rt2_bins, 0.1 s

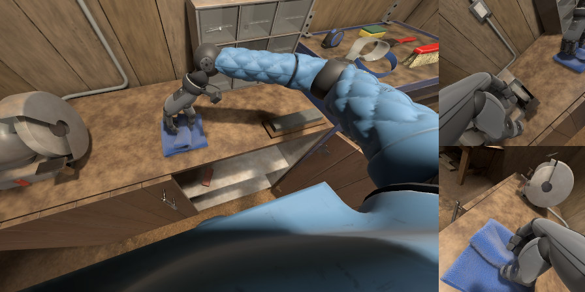R 493 -2 899, 0 0 -100, 4 100 0, 30, tips 16 24 124, 26 70 125, 6 70 124, -14 68 121. L 346 347 1135, -7 1 -100, -99 15 7, 34, tips 16 -22 123, 26 -72 125, 6 -72 124, -15 -73 121. Camera 146 -20 1283, 51 -16 -84, -31 -95 0

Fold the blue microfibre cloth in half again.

0 128 128 128 128 128 128 174 128 128 128 128 128 128 128 128 128 128 128 128 128 128 128 128 128 128 164 128 128 128 128 128 128 128 128 128 128 128 128
